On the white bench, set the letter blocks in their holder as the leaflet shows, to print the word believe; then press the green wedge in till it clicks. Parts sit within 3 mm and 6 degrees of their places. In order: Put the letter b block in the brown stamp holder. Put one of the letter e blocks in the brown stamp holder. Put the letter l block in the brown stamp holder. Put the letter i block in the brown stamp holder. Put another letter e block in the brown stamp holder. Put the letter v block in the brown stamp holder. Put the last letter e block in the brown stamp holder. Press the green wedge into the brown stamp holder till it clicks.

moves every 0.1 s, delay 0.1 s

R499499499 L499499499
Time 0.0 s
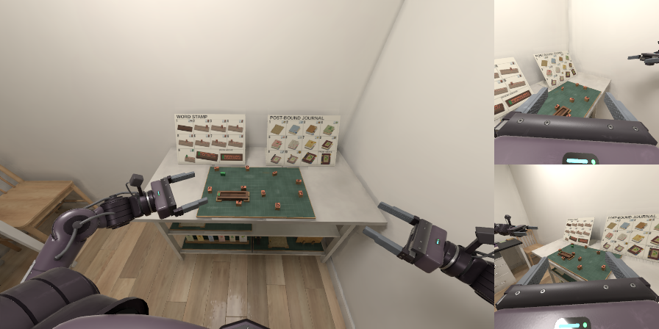C541 R589603311433508574574505567110e620587182 L466603338584512552552507415110e402610228

B503500500
B512501500
B524503500
B534504500
B543504500
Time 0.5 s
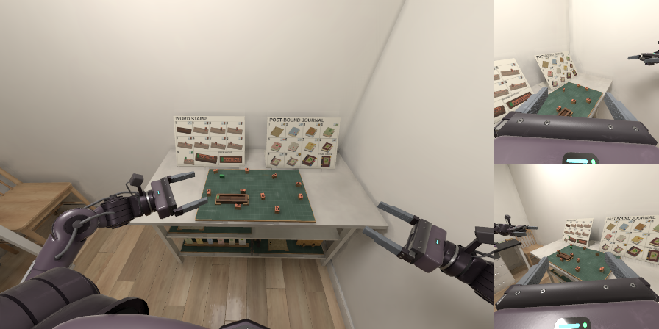C541 R589603311433508574574505567110e620587184 L466603338584512552552507415110e402610229

B549505500
B553506500
L500500499 B553506500
B550505501
B545505501
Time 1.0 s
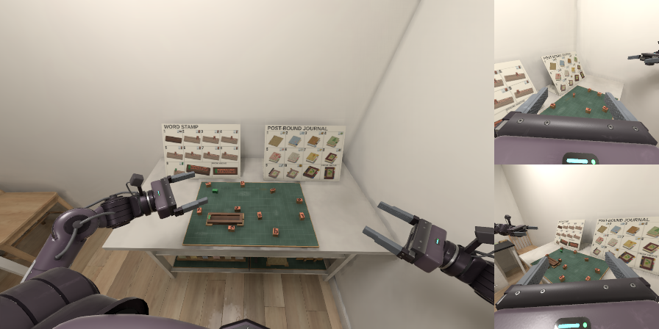C541 R589603311433508574574506567110e620587181 L466603337584513552552507415110e402610227

B538504500
B528503500
B518501500
hold
hold
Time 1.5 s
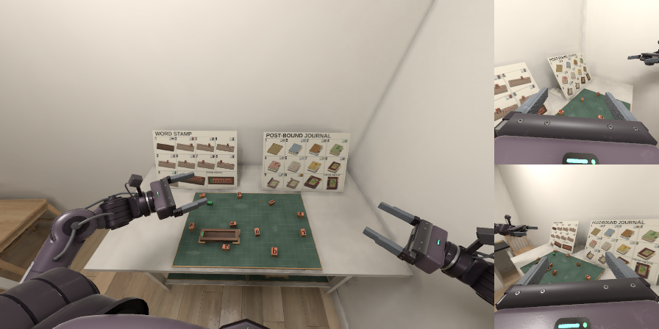C541 R589603310433508574574506567110e619587180 L466603337584513552552507415110e402610225

hold
hold
hold
hold
hold
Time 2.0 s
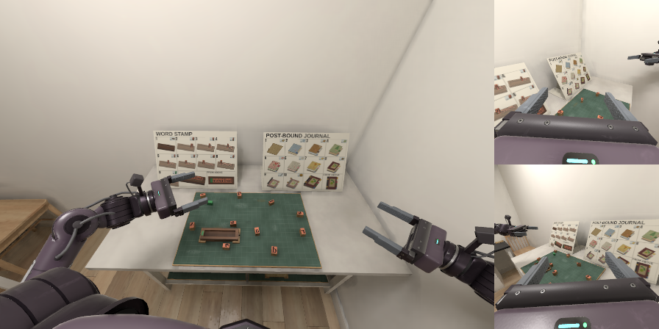C541 R589603311433508574574506567110e620587182 L466603338584513552552507415110e402610228

hold
L500501500500500501460
L507511509497502505460
L515521521493505510460
L522529530491506513500
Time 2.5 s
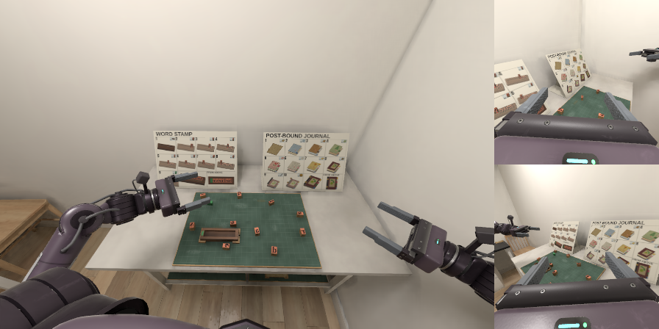C541 R589603311433508574574505567110e620587183 L470608343585521548548506412101e397609237

L524533533491506515460
L523532531492506515460
L521530528493506514467e497482562
L520528527493505514500e507487558
L518528526494505514500e518495554
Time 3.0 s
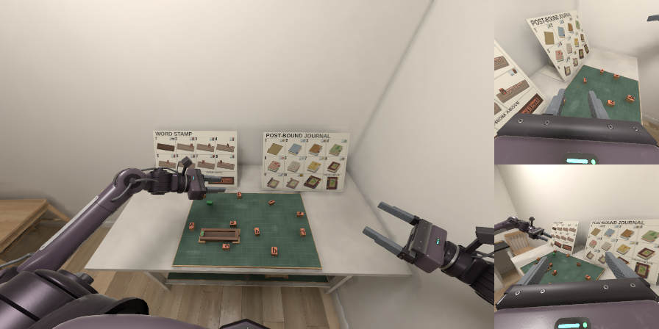C541 R589603311433508574574505567110e620587182 L482625359580550533536504407040e393599270

L518528525495505513500e528503550
L520531525494506514500e537504551
L520534526494507517500
L519537524494508518500
L516538520495508519500
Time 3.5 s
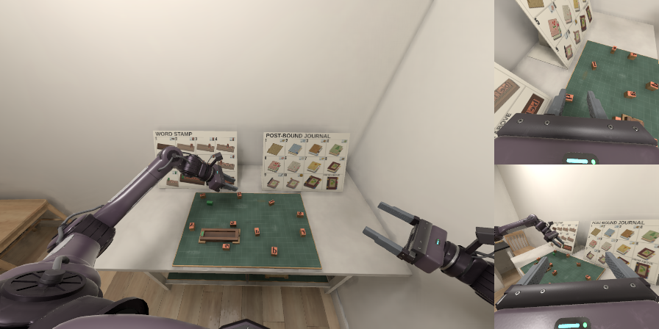C541 R589603310433508574574506567110e620587181 L493644374565574516523501403040e413599297

L511533513496507518500e539484536
L505526506497506515500e529482527
L500517502499504509500e518489515
L498510499
L498505499
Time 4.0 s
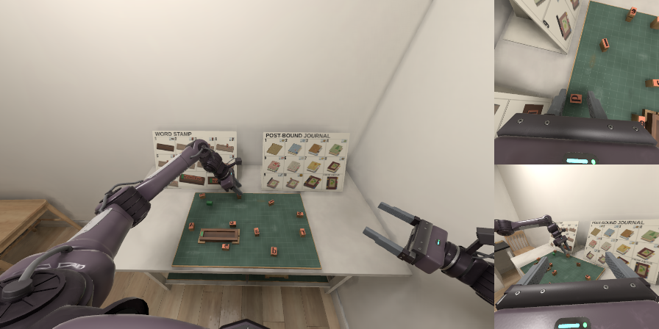C541 R589603310433508574574505567110e619587181 L495657378549587507514500401040e425593309

hold
hold
hold
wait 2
R499499499 L499499498
L499498497
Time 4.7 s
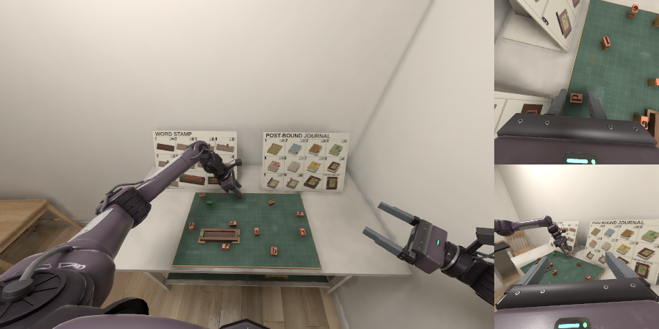C541 R589603310433508574574505567110e619587181 L495658378549587507514501401040e425593309

hold
hold
L499507499499500500500
L499513499
L499514499
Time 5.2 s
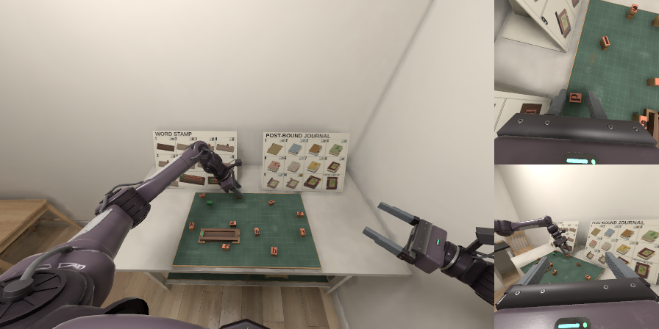C541 R589603310433508574574505567110e620587181 L495660377549587506514500401040e426594309

L499511499500499500460
L499507499
L499504499
hold
hold
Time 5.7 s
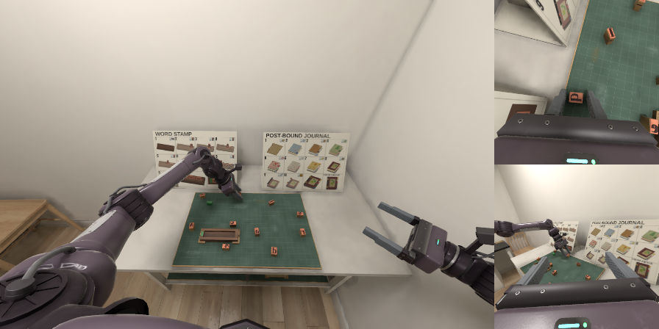C541 R589603310433508574574505567110e620587181 L495665377549587507515499401030e427595308

hold
hold
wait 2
L499485499
L499472499500498500500
L499475497500489500500
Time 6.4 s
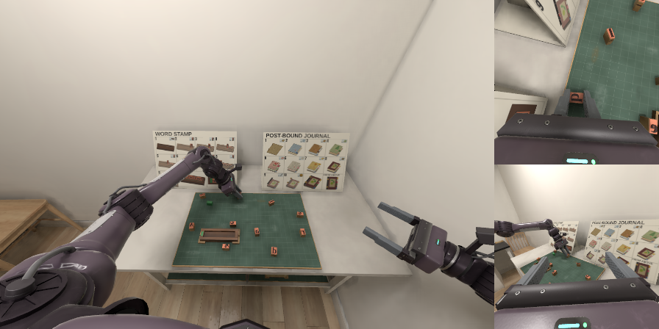C541 R589603310433508574574506567110e619587181 L495660378549587507515500401025e425594308

L499487494500478500500
L498492491500469500500
L497492487500463500500
L496492481500461500500
L496493476500461500500
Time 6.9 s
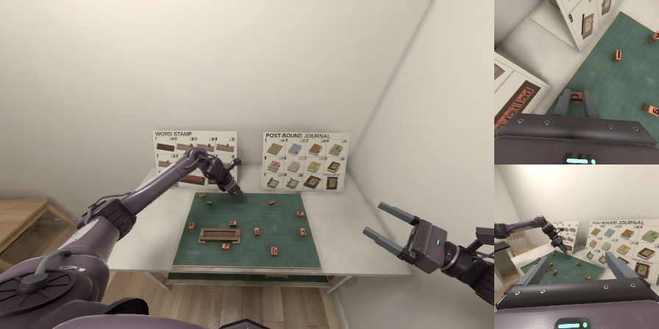C541 R589603310433508574574505567110e620587181 L494654373538587530562500422025e414599299

L495494473500461500500e501515488
L495495472500463500500
L496497478500472500500
L497499485500482500500
L497500489499487501500
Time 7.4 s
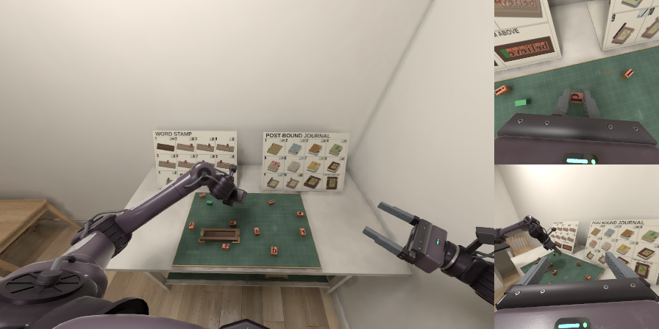C541 R589603311433508574574506567110e620587182 L492651361514587548596500473025e416605295

L499499489499488500500
L500498489500488500500e505484519
L500498488500488500500e497458534
L496499489499488500500e499446537
L495500487499487500500e507446534
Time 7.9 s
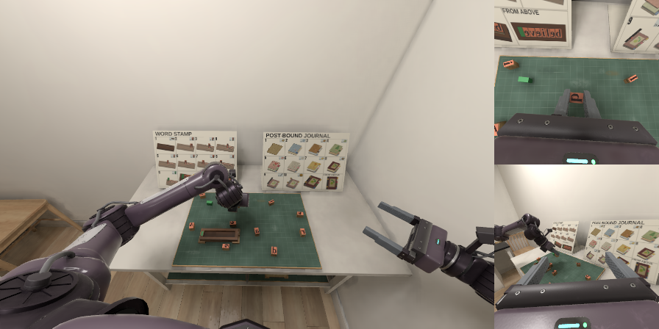C541 R589603311433508574574505567110e620587182 L492650355503587550600500496025e418592306

L495500487499486500500e515448530
L495500487499486500500e522452525
L496499487499486500500e525456521
L496499487499486501500e529463517
L496500482499481501500e540457517
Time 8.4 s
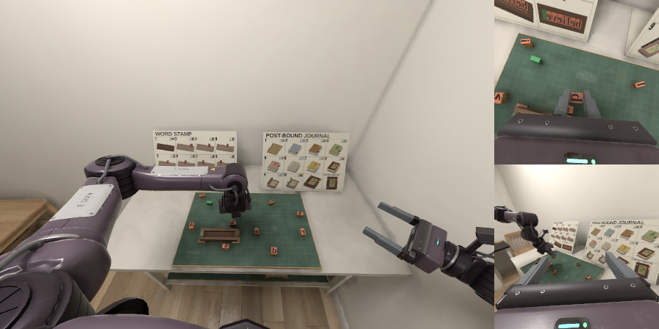C541 R589603310433508574574506567110e619587182 L491650348490587548598499521025e429567319

Re501499501 L495500475500472500500e554451513
L493499473500466500500e559457507
L493500472500462501500e554469501
L494501472500460501500e547479497
L495502475499461500500e536484495
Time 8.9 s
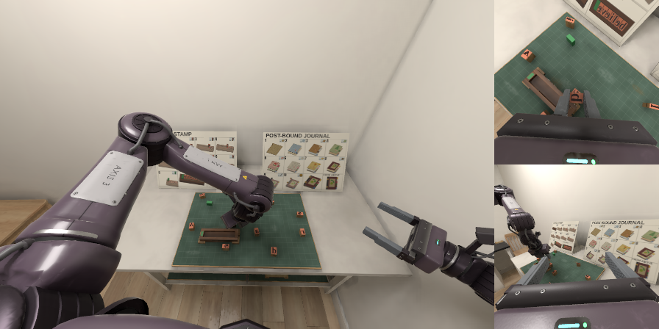C541 R589603310433508574574506567110e619587182 L487651335465587535570499572025e456547322

L496502479499462499500e528486494
L498503484499464499500e523488494
L498503489500469500500e520491494
L499502494500476500500e511496497
L500502497500484499500e503502500
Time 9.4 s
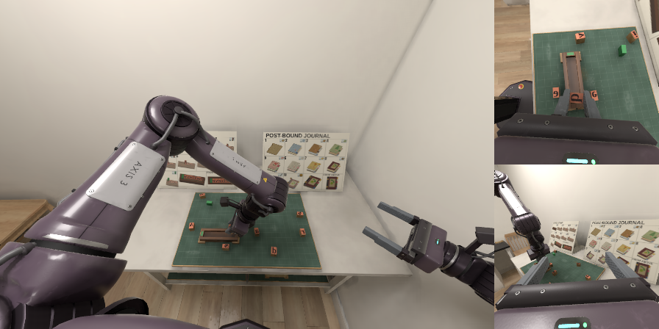C541 R589603311433508574574506567110e619587182 L486652327451587506512499599025e467541319

L499504499500493499500
L498505499
L499503499
L500502499
hold
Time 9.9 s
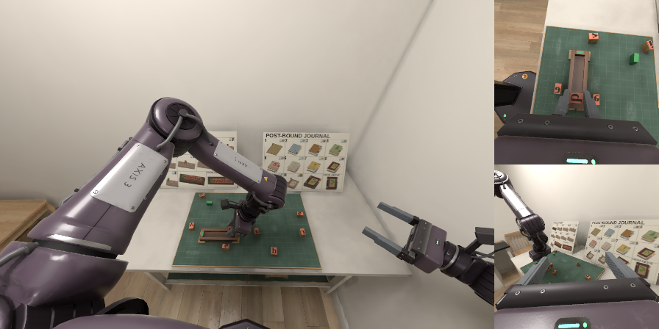C541 R589603310433508574574505567110e619587181 L486654326451587501501499600025e467542320

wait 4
L498499500
hold
hold
hold
L499507501
L500513502500499500500
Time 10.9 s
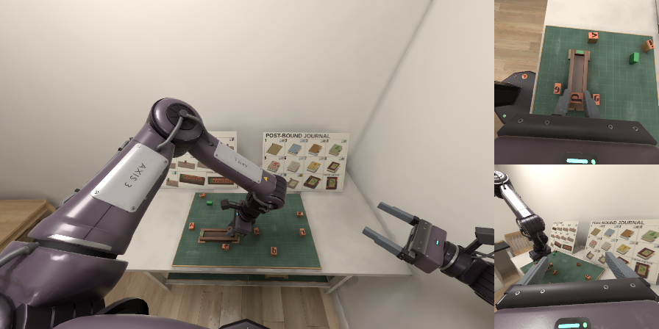C541 R589603310433508574574506567110e619587182 L486654327451587501502499600025e467543320

L500513501
L499511500
L500508499
L501507499
L500507500
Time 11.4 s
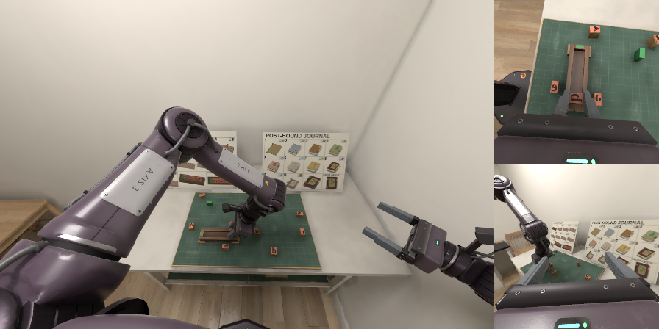C541 R589603311433508574574505567110e619587182 L487660327451587501501499600025e470548321

L499503500
hold
L499501500
hold
hold
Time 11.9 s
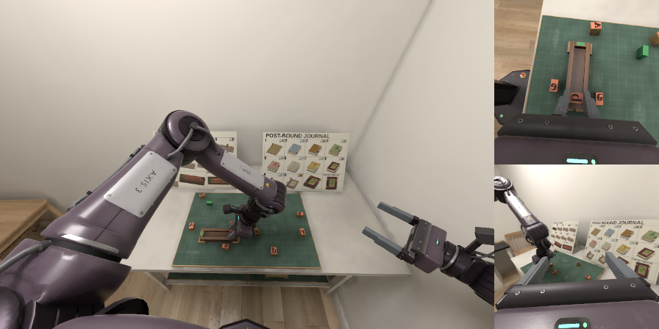C541 R589603311433508574574506567110e619587182 L487662328451587501501500600025e470548320

L499501500500500500515
hold
hold
hold
hold
hold
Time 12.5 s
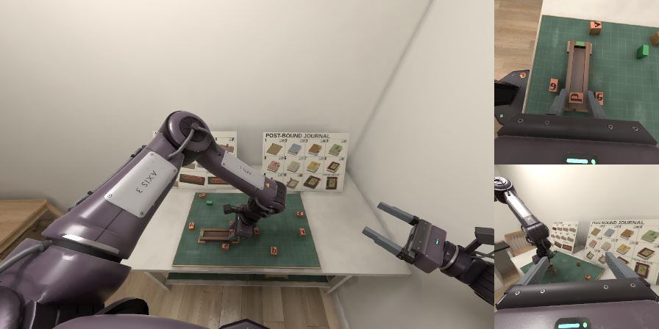C541 R589603311433508574574506567110e619587182 L487662327451587500501500600039e470549320

hold
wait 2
Le495507502
Le490513504
L499495499
L499486499e500491499
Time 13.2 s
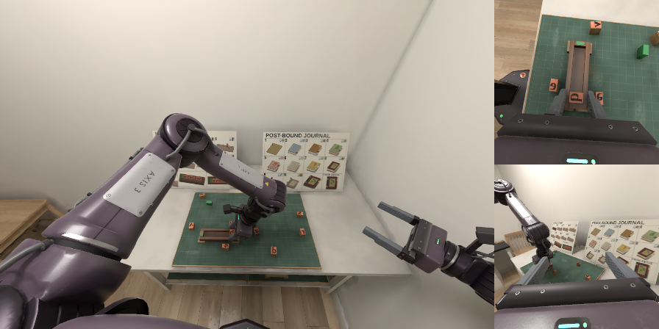C541 R589603310433508574574506567110e619587181 L487662327451587500501500600040e467551321

L501482500500505500500e508477495
L506485502500515501500e515479493
L517489505501524502500e526487490
L533492511501530502500
L547493516501533503500
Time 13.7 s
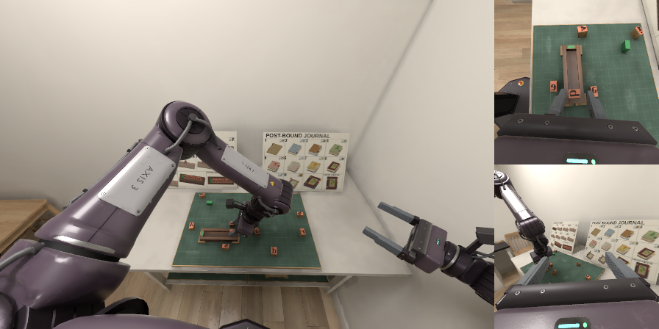C541 R589603310433508574574506567110e619587182 L493654329451586514527500596040e477542317

L554496518501532503500
L557498519502529502500
L558499519502527501500
L558499519502527501500e525518486
L559500520502527500500e517527492
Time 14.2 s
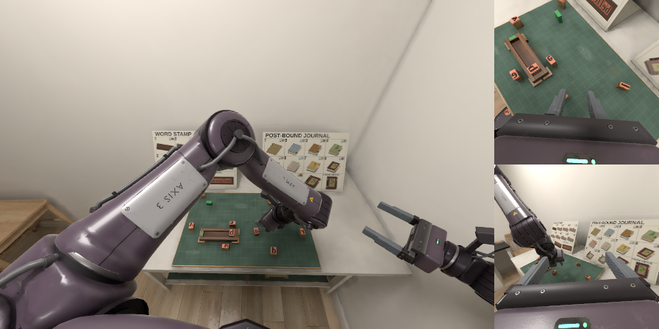C541 R588603311433508574574506567110e619587182 L523653340463583541575500566040e496546307

L559502520502528500500e513531494
L559503520503530500500e509530495
L553503518503531500500e503525499
L541504515503531500500e494517505
L527503511503528500500e486511512
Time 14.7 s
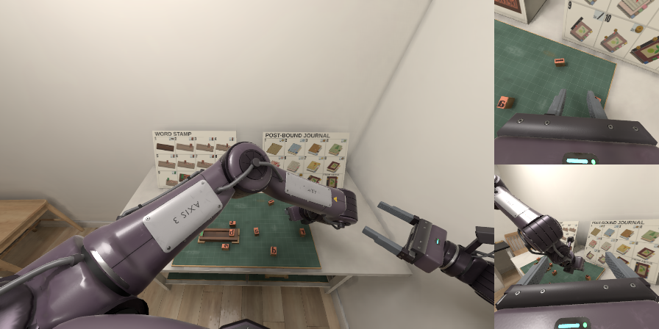C541 R588603311433508574574506567110e619587182 L555654350490581558599501517040e499559306

L514503506503522499500e482507514
L505503503502515499500e484505512
L500505501e491508506
L499505499
L499502499500500499500
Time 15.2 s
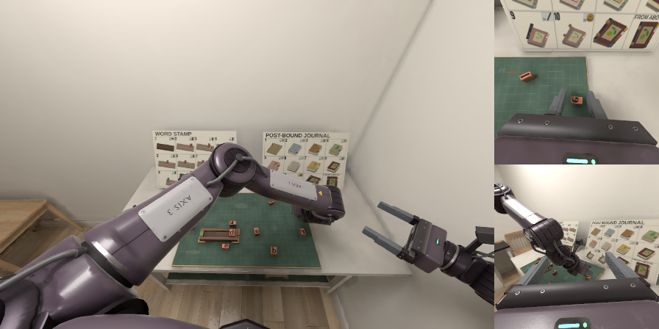C541 R588603310433508574574505567110e619587181 L561657353507579561599501488040e493562310

hold
hold
hold
L500506501e501512498
L501512502e500518498
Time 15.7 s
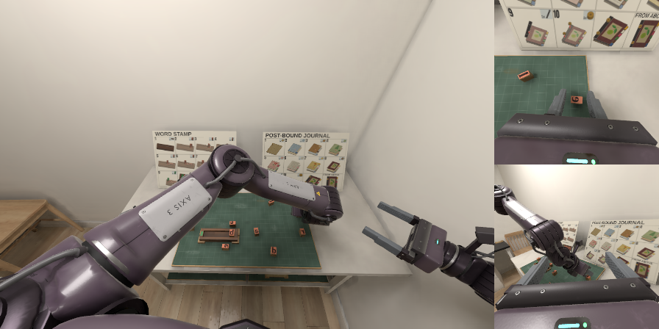C541 R588603311433508574574506567110e619587182 L561657353508579561599500488040e492564310

L499514501500499500500e501517497
L499511500500499500460e501514497
L499507499e500510498
L498503499
hold
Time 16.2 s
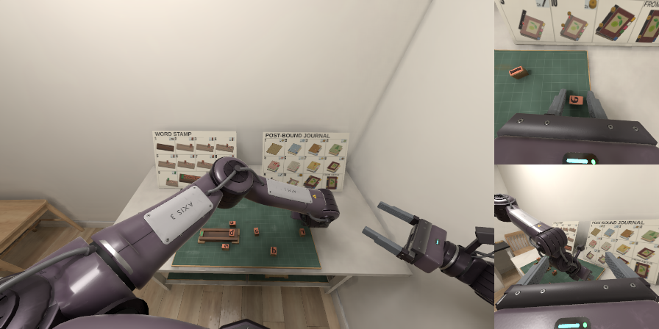C541 R588603311433508574574505567110e619587181 L562664353507579560599500489031e492570310

L499500499
hold
hold
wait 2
L499485499
L498472499500499499500
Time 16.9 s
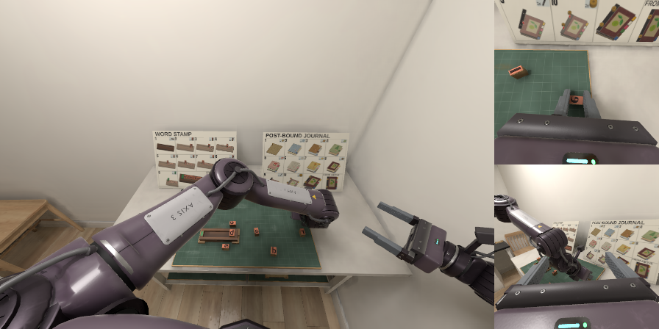C541 R588603311433508574574506567110e619587182 L562664353507579560599500489025e492569310

L492474498500489500500
L483483495500478500500
L468488489500471500500
L455490484500469500500e510493494
L444492481500469500500e510470496
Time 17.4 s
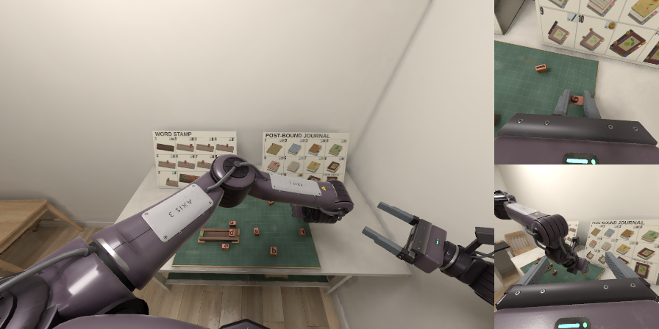C541 R588603311433508574574506567110e619587182 L552653350488580559598499522025e494566309

Re501501502 L436492481500470501500e505459498
L432494480500472501500e497465502
L432496479499473501500e490472505
L433497480499473501500e488475505
L433499480499473501500e488474503
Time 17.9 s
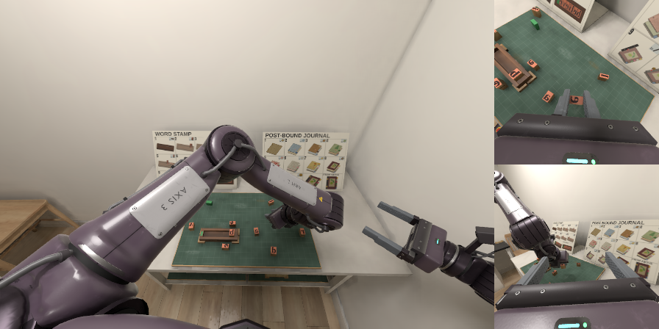C541 R588603311433508574574506567110e619587182 L519650339460580545573499568025e490547311

L434500479499472501500e486476503
L435501478499470500500e480483507
L442502481500468500500e477490509
L452503485499468500500e475499511
L469503490499473500500e480506510
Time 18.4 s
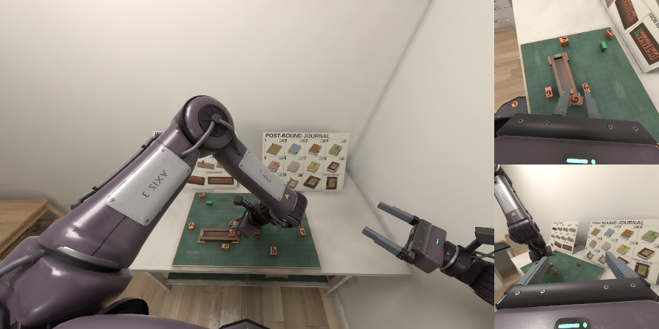C541 R588603311433508574574505567110e619587182 L487651329442580517527499596025e479539315

L484503494499480501500e489510507
L493504497500488501500e498509503
L498506498
L499505499
hold
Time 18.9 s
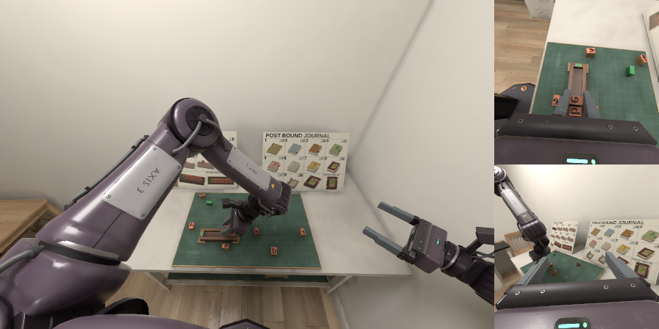C541 R589603310433508574574506567110e619587181 L481653327439579501501500600025e476542317

hold
hold
L499506500
L499512500
L499513500
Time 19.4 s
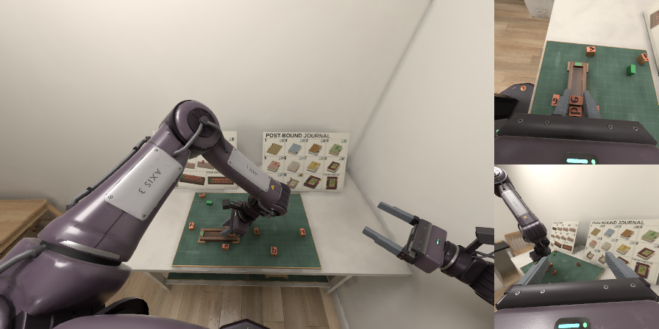C541 R589603311433508574574506567110e619587182 L481656327439579501501500600025e477544318

L499510500
L500508499
L502506499
L501504500
L500502500
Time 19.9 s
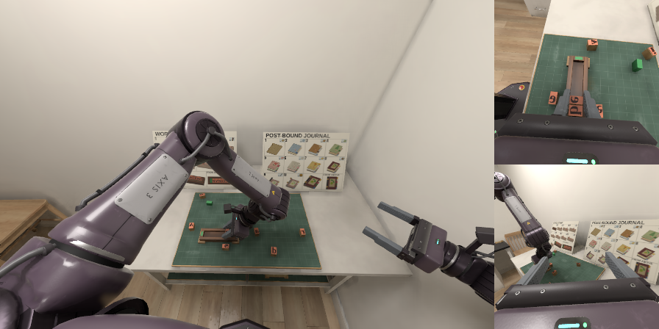C541 R589603310433508574574505567110e619587181 L481661327439579501501500600025e478548317

L499501499
hold
hold
L499500499500500499515
hold
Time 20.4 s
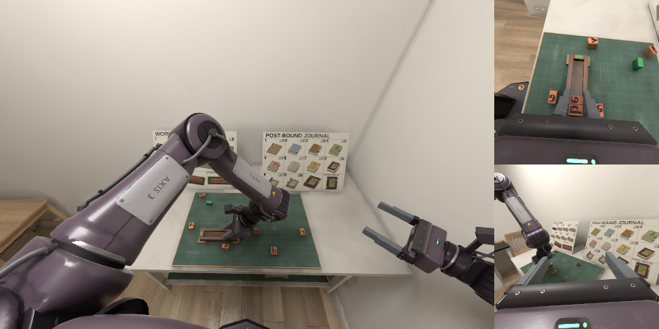C541 R589603311433508574574506567110e619587182 L481661327439579501501500600025e478548318

hold
hold
hold
hold
hold
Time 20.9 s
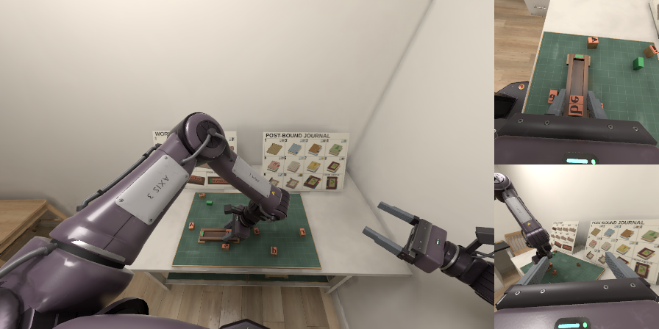C541 R589603311433508574574506567110e619587182 L482661327440580501501500600040e478548318

hold
L499490500
L500481501500501500500
L507481506500511500500
L517486514500521500500
L532490527500525500500e529492485
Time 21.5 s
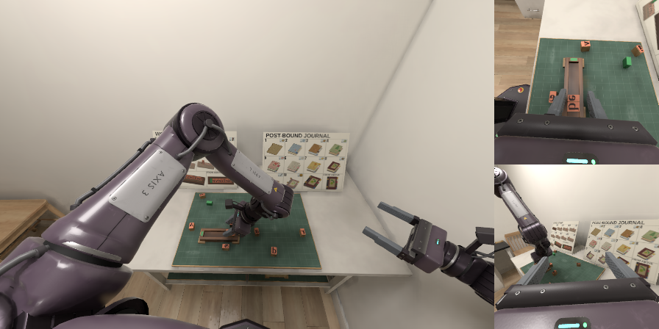C541 R589603310433508574574505567110e620587181 L486654331441580511518500598040e480542316

L543494537500526500500e535499482
L549497542500525500500e529510486
L550500542500523500500e520522492
L550502542500522499500e515529495
L548503541501523499500e512533496
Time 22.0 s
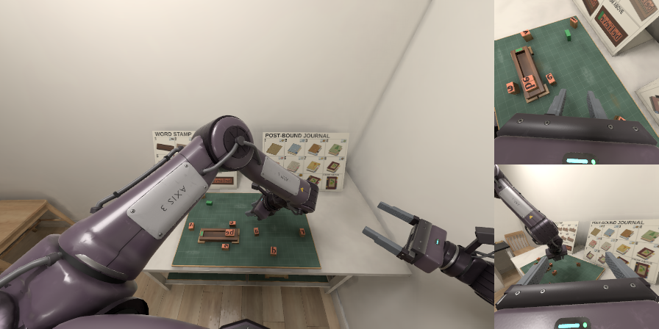C541 R588603311433508574574506567110e619587182 L512653353451580535559501581040e493549310

Re501500502 L545504539501525499500e510532496
Re501500502 L539505534501525500500e506526497
L525505523501522500500e497516501
Re501501502 L512505512500518499500e490505507
L503506505500511499500e492504506
